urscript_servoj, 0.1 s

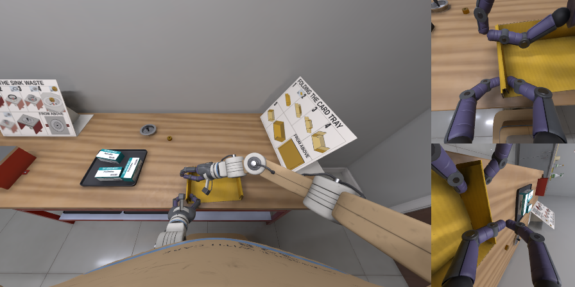R joints 38 5 -66 68 -35 -6 29, 368 128 73, 12 84 -52, 7 52 85, 0, tips 0 -3 143, 0 11 146. L joints -11 9 -68 102 70 -33 85, 300 115 26, 77 0 -64, -2 -100 -2, 6, tips 0 14 143, 0 -9 142. Torso joints 636. Base. Head 0 52. Camera 86 -1 649, 62 0 -78, 0 -100 0
servoj([0.6588, 0.0916, -1.1454, 1.1878, -0.6105, -0.1127, 0.5000]) # right
rq_move(255) # right
set_thumb([0.000, -0.003, 0.143]) # right
set_index([0.000, 0.011, 0.146]) # right
servoj([-0.1843, 0.1501, -1.1849, 1.7831, 1.2203, -0.5796, 1.4864]) # left
rq_move(242) # left
set_thumb([0.000, 0.014, 0.143]) # left
set_index([0.000, -0.009, 0.142]) # left
set_torso([0.636])
set_base([0.000, 0.000, 0.0000])
set_head([-0.0008, 0.9009])

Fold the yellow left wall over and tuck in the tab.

servoj([0.6485, 0.0854, -1.1578, 1.1259, -0.5918, -0.0736, 0.4639]) # right
rq_move(238) # right
set_thumb([0.000, -0.014, 0.147]) # right
servoj([-0.1801, 0.1507, -1.1820, 1.7706, 1.2104, -0.5839, 1.4983]) # left
rq_move(255) # left
set_thumb([0.000, 0.003, 0.139]) # left
set_index([0.000, 0.006, 0.136]) # left
set_base([0.000, 0.000, 0.0001])
